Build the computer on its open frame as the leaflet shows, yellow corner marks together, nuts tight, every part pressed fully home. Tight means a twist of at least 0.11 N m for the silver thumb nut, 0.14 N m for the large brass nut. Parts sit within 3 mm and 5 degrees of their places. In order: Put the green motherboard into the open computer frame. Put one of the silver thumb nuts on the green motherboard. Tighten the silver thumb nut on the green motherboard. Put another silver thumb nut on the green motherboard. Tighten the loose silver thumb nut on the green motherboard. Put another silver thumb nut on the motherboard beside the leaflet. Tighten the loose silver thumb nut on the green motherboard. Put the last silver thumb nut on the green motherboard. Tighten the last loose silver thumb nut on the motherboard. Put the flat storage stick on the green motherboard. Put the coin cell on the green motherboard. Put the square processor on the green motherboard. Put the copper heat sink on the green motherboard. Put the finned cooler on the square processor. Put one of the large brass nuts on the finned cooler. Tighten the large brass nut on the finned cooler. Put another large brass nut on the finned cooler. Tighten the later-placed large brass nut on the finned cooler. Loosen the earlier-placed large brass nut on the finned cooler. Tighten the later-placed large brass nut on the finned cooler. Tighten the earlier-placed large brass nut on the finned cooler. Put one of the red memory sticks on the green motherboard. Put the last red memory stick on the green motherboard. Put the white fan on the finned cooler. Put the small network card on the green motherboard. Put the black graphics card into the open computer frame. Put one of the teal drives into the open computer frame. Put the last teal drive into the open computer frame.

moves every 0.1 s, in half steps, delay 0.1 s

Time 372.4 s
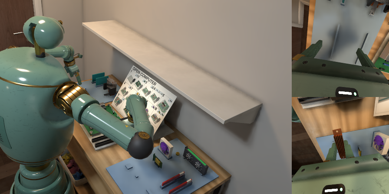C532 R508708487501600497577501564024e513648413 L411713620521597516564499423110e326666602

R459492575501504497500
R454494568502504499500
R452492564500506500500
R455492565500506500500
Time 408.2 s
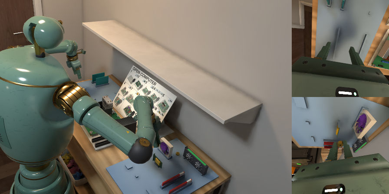C532 R539706481544587477544502590019e514659418 L413707625517598512560500420059e331664605

R456488584502474499500e529508568
R446490580502472499500e528494566
R445492578501472502500e527488573
R443490579501472502500e525482578
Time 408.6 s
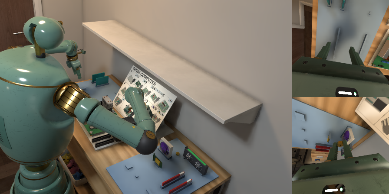C532 R529704500548586485525502597019e520664434 L412707625517598512560500420059e331664605

R441492579501474502500e520478582
R440490578501474502500e516472584
R442488577501472502500e512470584
R442490577501472502500e506472586
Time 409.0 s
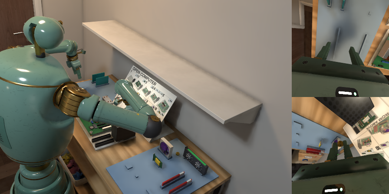C532 R516702517550587495505503600019e524659453 L412707625517598512560500420059e331664605

R443492572502472499500
R447496551502472499500
R452500526501472502500
R456502513501470502500
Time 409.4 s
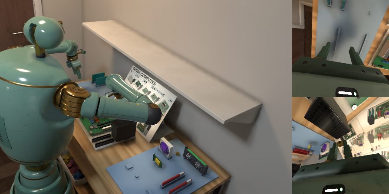C532 R504700530550586506484502599019e524656469 L412707625517598512560499420059e331664605

R458502514500470500500
R457502517500470500500
R457502515500472500500
R458500513501472502500
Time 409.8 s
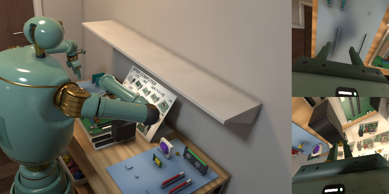C532 R494701534547587517462503592019e523659473 L412707625517598512560499420059e331664605

R458500513501470502500
R458500513500470500500
R458500513502472499500
R455502511500472500500
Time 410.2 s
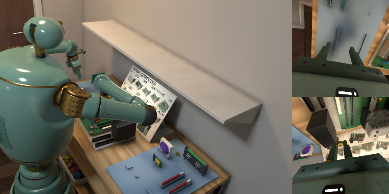C532 R485701537542587527442502582019e521663477 L412707625517598512560499420059e331664605

R455502511500470500500
R455504511500470500500
R454504514501472502500
R453510527501478502500e472534526
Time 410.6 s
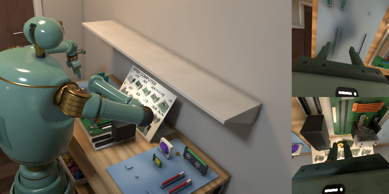C532 R475702539535587536426502567019e518668481 L412707625517598512560499420059e331664605

R454516540502484499500
R453520544502486499500
R452522543500486500500
R452520543500488500500e458536536
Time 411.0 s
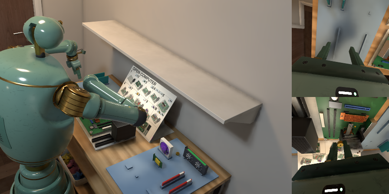C532 R464706548530587540418502557019e511675489 L412707625517598512560499420059e331664605

R456524541503488501500
R477540533
R496554523
R504552511
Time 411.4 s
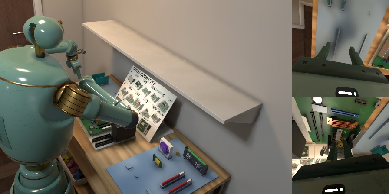C532 R457714556527587542414502551019e502683493 L412707625517598512560499420059e331664605

R503540503
R502522499500500500500
hold
hold
